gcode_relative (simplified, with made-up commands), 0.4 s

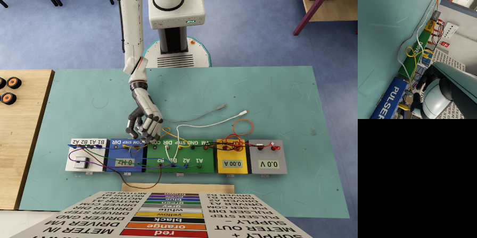R 826 -164 91, 81 -52 -27, 55 84 0, 1, tips 24 50 154, 25 84 157, 9 62 106, -14 57 94, -30 56 84. Base. Camera 984 15 774, -32 -2 -95, 8 100 -5

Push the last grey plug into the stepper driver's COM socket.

G91 G1 X-29.1 Y26.1 Z32.6 A3.3 B0.2 C1.4 S4.2
M100 (thumb) -0.3 -1.8 -0.4
M100 (index) 0.1 2.3 -0.9
